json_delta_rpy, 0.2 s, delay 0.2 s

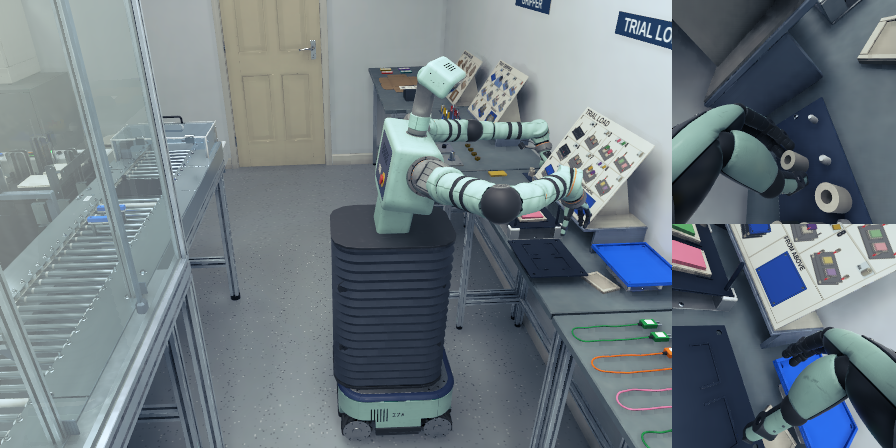R 474 -291 141, 0 0 -100, 85 52 0, 78, tips 13 -6 104, 18 85 105, 4 84 105. L 649 321 27, 0 0 -100, -35 94 0, 26, tips 12 -20 104, 17 -58 106, 3 -59 106. Base. Camera -231 -1599 877, 1 88 -47, 100 -3 -3

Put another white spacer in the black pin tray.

{"right": {"grip": 0.96}, "left": {"grip": 0.13, "thumb": {"thumb_x": 0.1, "thumb_y": -1.9, "thumb_z": 0.0}, "index": {"index_x": 0.0, "index_y": 3.9, "index_z": 0.0}, "middle": {"middle_x": 0.1, "middle_y": 4.0, "middle_z": 0.0}}}
